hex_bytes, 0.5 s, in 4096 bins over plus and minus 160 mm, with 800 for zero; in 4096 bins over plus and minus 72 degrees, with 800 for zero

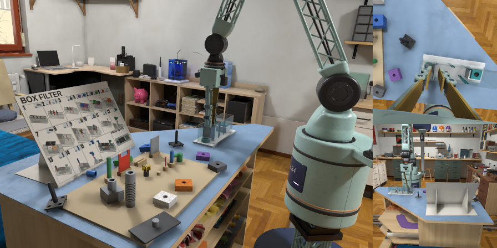R 128 360 1262, 0 100 0, 50 0 87, 24. Base. Camera 465, 2 29 96, 100 -6 0

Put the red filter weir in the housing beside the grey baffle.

8964C86137FC7FE6A5DD1800800800
